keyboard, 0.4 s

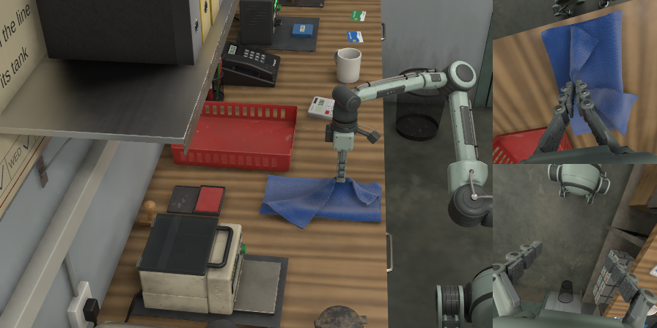R 765 1014 1683, 0 100 0, -99 0 14, 116. L 225 1190 1475, 0 100 0, -15 0 -99, 4. Camera 1256, -2 61 79, 100 3 0

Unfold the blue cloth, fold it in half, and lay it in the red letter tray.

L> d3 f26 w16 z2
